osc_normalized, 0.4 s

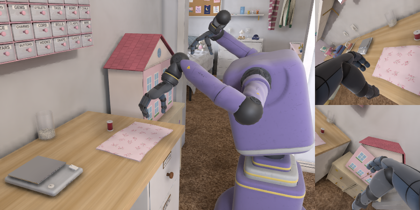R 414 8 303, 0 0 -100, 100 0 0, 83, tips 17 -11 104, 26 92 107, 7 92 107. L 457 569 159, -1 0 -100, -63 -78 0, 57, tips 17 -4 106, 26 -76 107, 7 -76 107. Camera 109 1411 507, 35 -88 -33, -93 -37 -1

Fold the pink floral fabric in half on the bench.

[0.000, 0.000, 0.000, 0.000, 0.000, 0.000, -1.00, 0.000, 0.000, 0.000, 0.000, 0.000, 0.000, 0.000, 0.000, 0.000, 0.236, 0.183, -0.178, 0.004, 0.008, 0.433, -0.38, 0.000, 0.000, 0.000, 0.000, 0.000, 0.000, 0.000, 0.000, 0.000]
